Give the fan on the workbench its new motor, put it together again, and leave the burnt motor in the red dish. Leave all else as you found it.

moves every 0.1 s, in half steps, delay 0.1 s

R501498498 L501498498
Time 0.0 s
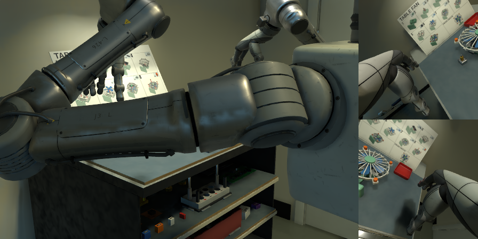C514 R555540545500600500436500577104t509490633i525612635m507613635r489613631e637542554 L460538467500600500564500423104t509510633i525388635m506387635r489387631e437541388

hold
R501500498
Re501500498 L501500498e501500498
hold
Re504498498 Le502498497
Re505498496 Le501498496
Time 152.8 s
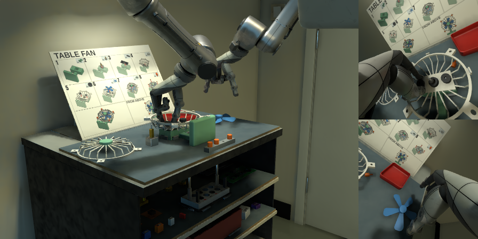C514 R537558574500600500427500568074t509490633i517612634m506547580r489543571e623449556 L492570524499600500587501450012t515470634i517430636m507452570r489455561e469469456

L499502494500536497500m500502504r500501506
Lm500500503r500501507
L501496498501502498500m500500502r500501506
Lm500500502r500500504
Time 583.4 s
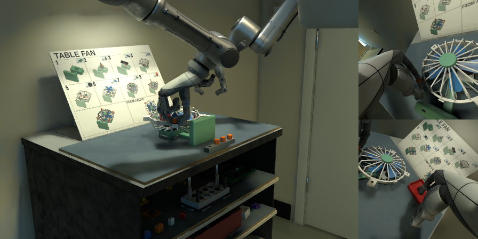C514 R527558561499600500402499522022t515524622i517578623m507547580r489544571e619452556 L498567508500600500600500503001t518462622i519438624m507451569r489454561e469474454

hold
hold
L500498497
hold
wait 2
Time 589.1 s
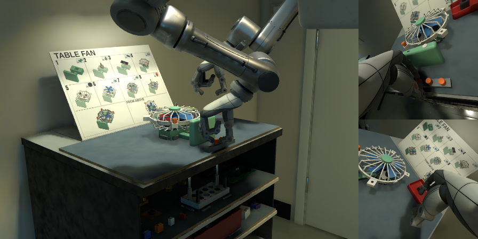C514 R527558561499600500402499522022t515524622i517578623m507547580r489544571e619452556 L526580497500600500597500477002t518463622i519436623m507453575r489456566e482489457

hold
L500478497
L500456497
L500446497500502500500
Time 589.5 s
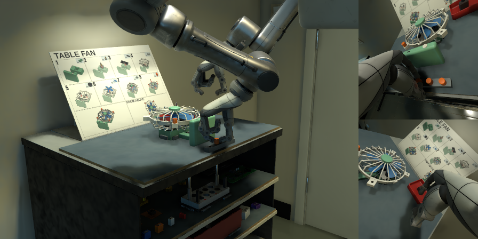C514 R527558561499600500402499522022t515524622i517578623m507547580r489544571e619452556 L526578497500600500597500477002t518463622i519436623m507453573r489455564e481489458

L498442499500506500500e485460506
L496430502500520500500e477438507
L489422504500534500500e466422502
L467432517500546500500
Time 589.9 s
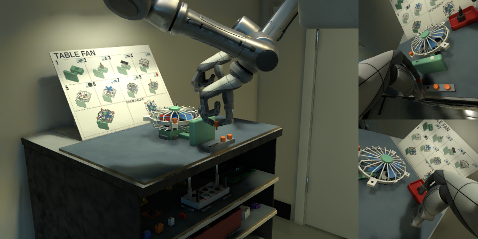C514 R527558561499600500402499522022t515524622i517578623m507547580r489544571e619452556 L526565498500600500595500470002t518463622i519436623m507453573r489455564e477479459

L443448532500552500500
L418472548498558499500e434424454
L402490558498562499500e436434445
L394496562501564498500e438446437
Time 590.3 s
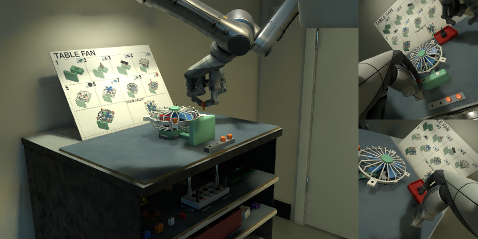C514 R527558561499600500402499522022t515524622i517578623m507547580r489544571e619452556 L515555505500600500578500437002t518463622i519436623m507453572r489455564e465462453

L391496562501564498500e446456438
L391498562501562498500e459468445
Re494506501 L395500561503558500500e471482460
L404504555504554498500e481492475
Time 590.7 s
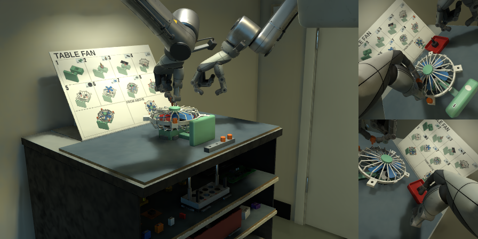C514 R526558561499600500402499522022t515524622i517578623m507547580r489544571e619452556 L493554519500600498541499409002t518463622i519436623m507453572r489455564e455452442

L419510546502548497500e491508488
L447528530501534498500
L473538512503520500500
L490528503503510500500
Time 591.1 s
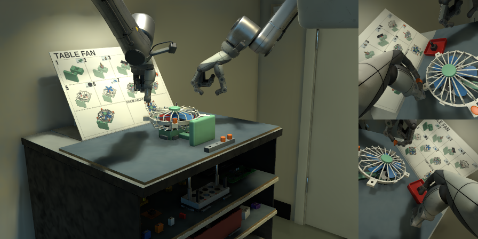C514 R526558561499600500402499522022t515524622i517578623m507547580r489544571e620452556 L477558529500600499508499400002t518463622i519436623m507453572r489455564e453451439

hold
hold
hold
Lt499497499m500499499
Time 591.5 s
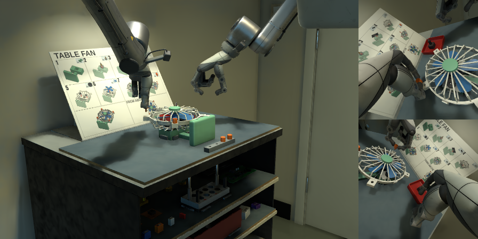C514 R526558561499600500402499522022t515524622i517578623m507547580r489544571e620452556 L476561530500600500503500400002t518463622i519436623m507453572r489455564e453456439

Lt499497499
L500500497t499497499
L501504496t499497499
L501506496t499497499
L500506497t499497500
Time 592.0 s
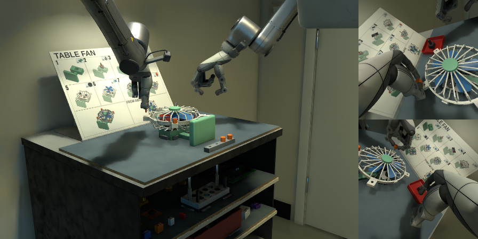C514 R526558561499600500402499522022t515524622i517578623m507547580r489544571e620452556 L476562530500600500503500400002t518463621i519436623m507452572r489455564e453456439

L500506497t499497500
L501508498t499497499
L501506498t499497499i501504499
Lt499497499
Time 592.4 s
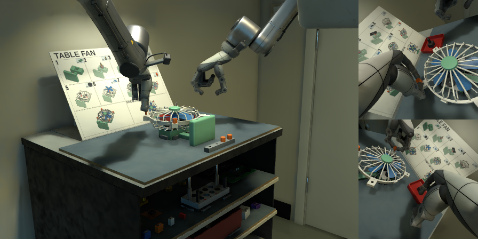C514 R526558561499600500402499522022t515524622i517578623m507547580r489544571e620452556 L476564530500600500503500400002t518462622i519436623m507452572r489455564e453458439

Lt499497499
Lt499497499
Lt499497499
Lt499497499
L500500497t499497499
L500502497t499497499
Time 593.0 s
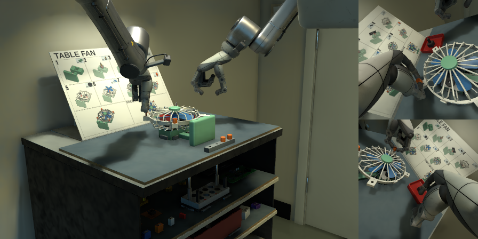C514 R526558561499600500402499522022t515524622i517578623m507547580r489544571e620452556 L476564530500600500503500400002t518462622i519437624m507452572r489455564e453459439

L501502496t499497499
L501502496t499497499
L500500497t499497499
Lt499497499
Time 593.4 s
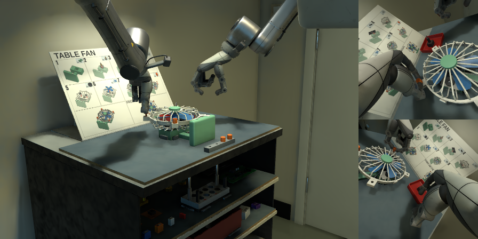C514 R526558561499600500402499522022t515524622i517578623m507547580r489544571e620452556 L476565529500600500503500400002t518463622i519437624m507452572r489455564e453460438

Lt499496499
Lt499496499
Lt499497499
L500500497t499497499
L500504497t499497499
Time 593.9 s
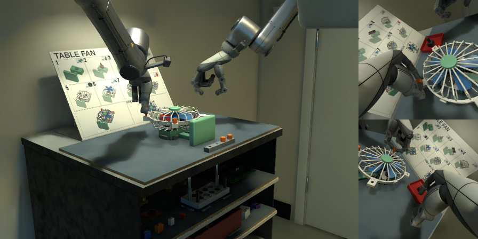C514 R526558561499600500402499522022t515524622i517578623m507547580r489544571e620452556 L475565529500600500503500400002t518462622i519437624m507452572r489455564e453460438

L502504497t499497499
L501502498t499497499
L500500497t499497499
Lt499497499
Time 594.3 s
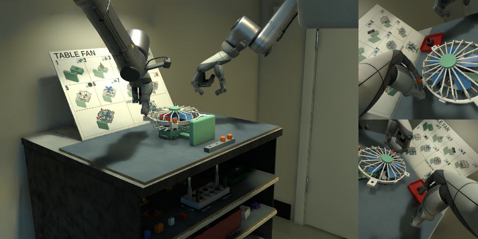C514 R526558561499600500402499522022t515524622i517578623m507547580r489544571e620452556 L476566530500600500503500400002t518463622i519437624m507452572r489455564e453461438

Lt499496499
Lt499496499
Lt500494498i501506497r500499499
L500500497t500491497i501509496m500500499r500499498
L500502497t499491497m500500498r500499498
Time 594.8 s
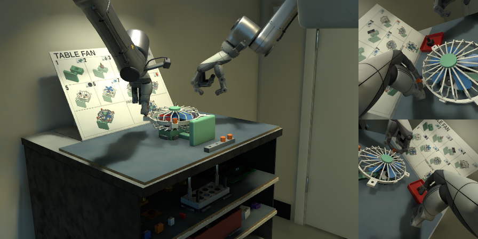C514 R526558561499600500402499522022t515524622i517578623m507547580r489544571e620452556 L475566529500600500503500400002t518462622i519437624m507452572r489455564e453461438

L502504497t500491497m500499497r500499498
L502504497t500491497
L500504497t500491497
L500504497t500491497m500500499r500500499
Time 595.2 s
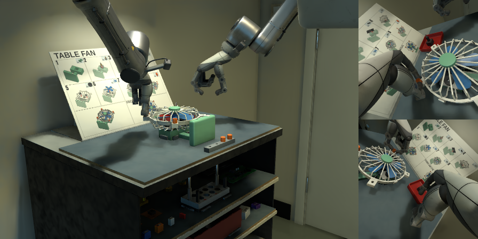C514 R526558561499600500402499522022t515524622i517578623m507547580r489544571e620452556 L476567529500600500503500400001t518462622i519437623m507451569r489454561e453462438

Lt500491497
Lt500491497
Lt500491497
Lt500491497
L500498497t500491497
Lt499491497
Lt500491497
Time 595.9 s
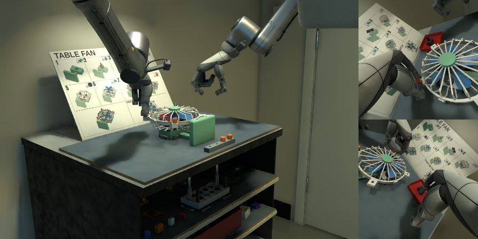C514 R526558561499600500402499522022t515524622i517578623m507547580r489544571e620452556 L475567529500600500503500400001t518462621i519438623m507451568r489454560e453462438

Lt499491497
Lt499491497
Lt499491497
Lt499491497
Lt499491497
R501496496t500502500i500498500 Lt499494498i501506498
R502486491500504500500t501505500i501496500 L501500498t500498499i500502499
R503478487500510500500i501496500 Lt500501500i500499500
R505482474500520500500t501504500i501496500 L500502497500498500500
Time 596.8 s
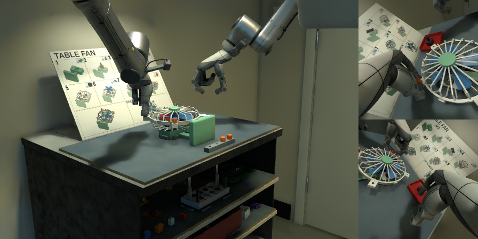C514 R527556560499600500403499524018t516527622i518575623m507547580r489544571e620451556 L476567530500600500503500400003t517463622i519437623m507451568r489454560e453462438

R508492461500532500500t500501500i500498500 Li500499500
R510498447500542500500t500504499i500495499m500500498r500500498 L500500497500500500500t500501500i500499500
R514498433501546498500t500502500i499498500m500500501r500499500e483518499 L501494498t499503500i499496500m500500501r500500501e504500505
R520498409501550498500t500502500i500498500m499500500r500499500e468524498 L501478498t499508500i499492500m500501505r500502504e500486503
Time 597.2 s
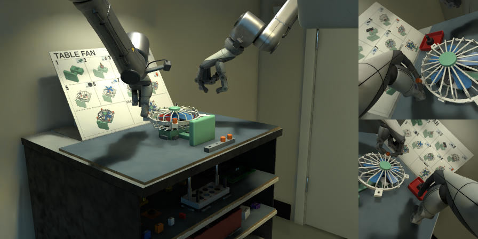C514 R528555551499600500412499548012t516530621i518571623m507547579r489544570e621452556 L475568529500600500504500400004t517464622i519436623m507451568r489454560e453462438

R522498390501554498500t500500501i500501501m500500501r500500501e455538496 L502460494i499492500m500501506r500503507e498466503
R524498380501556498500e441552492 L499450484500496500500m500500506r500502507e491456495
R526500378501554498500e424560487 L500452470500490500500m500500506r500501506e487460480
R524504380501550498500e416570478 L499470439500484500500m500501506r500500504e472476458
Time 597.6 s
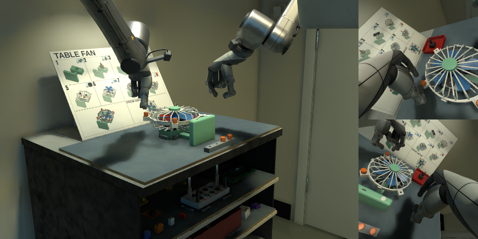C514 R533555532499600500434499575012t516531622i518571624m507547580r489543571e614459555 L475561528500600500505500400015t516471622i518427623m507452574r489456567e452456437

R520516392501546498500e416578471 L500486409500480500500e465492437
R514544423500540497500e433586466 L500496392500478500500e466504423
R508568453500532497500e456584466 L501498394498478499500e468508427
R506570479501520498500e477564474 L502502416498482499500e478508443
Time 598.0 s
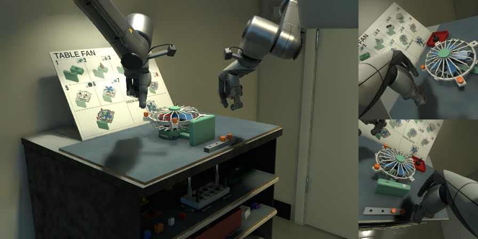C514 R537561510499600500466500594012t516531622i518571624m507547580r489543571e599475550 L475556509500600501521501402015t516472622i518427623m507453580r489456571e444453424

R504552495 L502502441498486499500e488504466
R503528500 L503500470e495502486
L503500490
R503500500 L502500497499498502500
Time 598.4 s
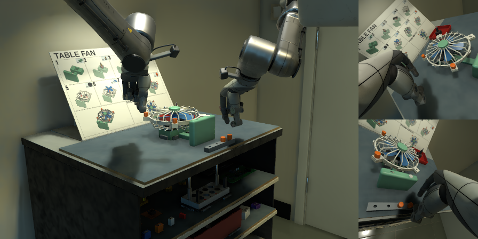C514 R537571508500600501471499596012t516531622i518571624m507547580r489543571e596485546 L475557498501600500529500404015t516472622i518427623m507453580r489456571e441454414

hold
L501498498500500500500
L501498498
hold
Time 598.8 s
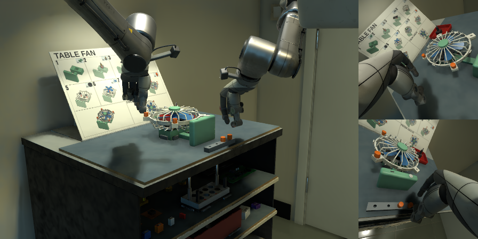C514 R537570509500600501471499596012t516531622i518571624m507547580r489543571e596485546 L475557498500600500530500405015t516472622i518427623m507453580r489456571e441455414

hold
hold
L503500500
L504500501
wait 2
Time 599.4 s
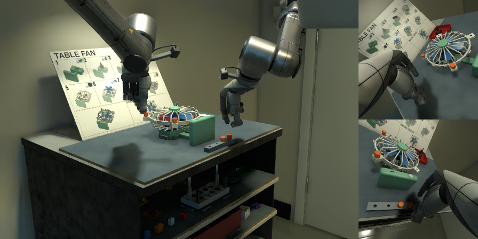C514 R537570509500600501471499596012t516531622i518571624m507547580r489543571e596485546 L475557498500600500530500405015t516472622i518427623m507453580r489456571e441455415

R501502498
R501520498
R501538498498500499500
R501544498
